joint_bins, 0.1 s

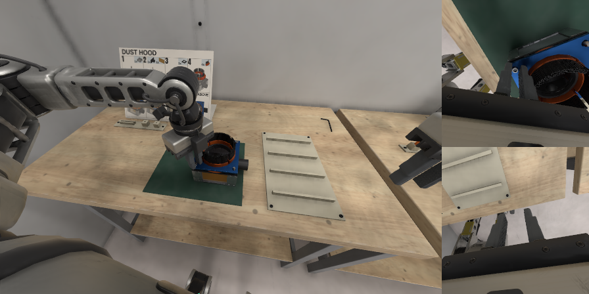R joints 100 65 -81 119 -77 103 48, 363 -263 179, 0 0 -100, 14 -99 0, 30. L joints 93 52 -91 126 -88 90 138, 347 172 87, 0 0 -100, 89 -45 0, 13. Torso joints 436. Base. Head 17 45. Camera 118 24 409, 67 21 -71, 30 -95 0

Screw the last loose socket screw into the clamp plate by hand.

128 128 128 128 128 128 128 70 129 128 126 128 128 127 129 31 128 128 128 128 128 128
